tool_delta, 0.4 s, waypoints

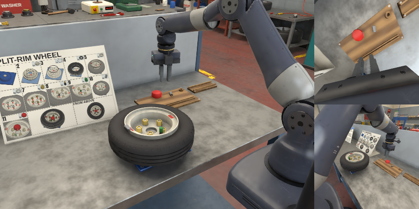R 40 444 1042, 0 100 0, 97 0 26, 19. Base. Camera 573, 1 48 88, 100 -2 0

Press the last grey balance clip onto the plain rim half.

R566547545500500508500
